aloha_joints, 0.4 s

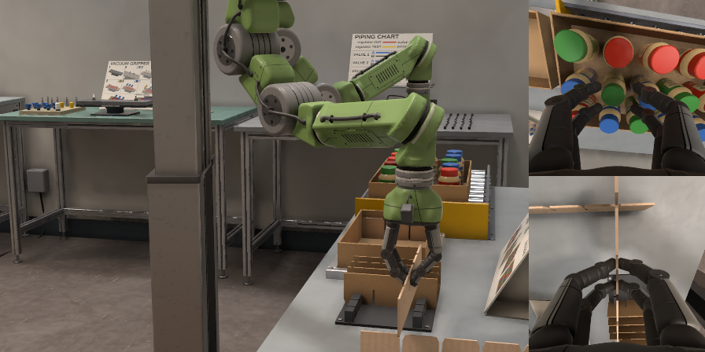R joints 48 -22 61 58 139 120 -77, 331 -482 63, -1 0 -100, -98 21 1, 0, tips 18 -6 145, 18 7 145, -18 6 145, -18 -6 145. L joints 24 -1 29 90 107 162 -13, 442 359 136, 0 0 -100, 10 99 0, 44, tips 18 30 147, 18 -30 147, -18 -30 147, -18 30 147. Torso joints 834. Base. Camera 174 -1771 474, -6 98 -19, 100 6 -1
[0.423, -0.015, 0.502, 1.565, 1.870, 2.836, -0.229, 0.35, 0.018, 0.030, 0.147, 0.018, -0.030, 0.147, -0.018, -0.030, 0.147, -0.018, 0.030, 0.147, 0.845, -0.378, 1.060, 1.009, 2.421, 2.093, -1.345, 0.00, 0.018, -0.006, 0.145, 0.018, 0.007, 0.145, -0.018, 0.006, 0.145, -0.018, -0.006, 0.145, 0.834, 0.000, 0.000, 0.000]

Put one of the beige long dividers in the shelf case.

[0.424, -0.017, 0.504, 1.566, 1.869, 2.837, -0.231, 0.35, 0.018, 0.030, 0.146, 0.018, -0.030, 0.147, -0.018, -0.030, 0.147, -0.018, 0.030, 0.147, 0.601, -0.351, 1.026, 1.036, 2.416, 2.115, -1.113, 0.00, 0.018, 0.017, 0.132, 0.018, -0.024, 0.126, -0.018, -0.024, 0.126, -0.018, 0.025, 0.126, 0.834, 0.000, 0.000, 0.000]
